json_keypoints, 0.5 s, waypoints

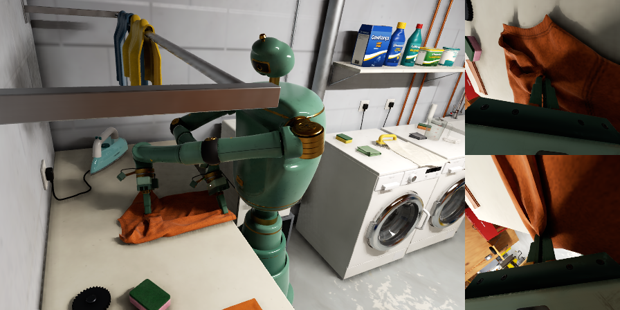R 253 93 922, -11 65 -75, -3 -75 -66, 4. L 525 15 930, 6 57 -82, -28 -78 -56, 4. Base. Camera 686 967 1638, -41 -80 -44, -91 41 9
{"right": {"points": [265.5, 14.3, 1011.7, 253.1, 101.7, 929.5, 252.5, 83.9, 914.1]}, "left": {"points": [518.4, -53.1, 1028.6, 521.7, 5.5, 923.2, 528.6, 24.6, 936.9]}, "base": [0.0, 0.0, 0.000]}

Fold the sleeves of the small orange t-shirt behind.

{"right": {"points": [264.9, 13.0, 1014.8, 253.3, 109.1, 940.2, 251.8, 74.3, 909.9]}, "left": {"points": [518.1, -48.4, 1032.9, 517.7, -9.1, 915.8, 533.4, 38.9, 946.8]}, "base": [-0.1, 0.1, 0.000]}
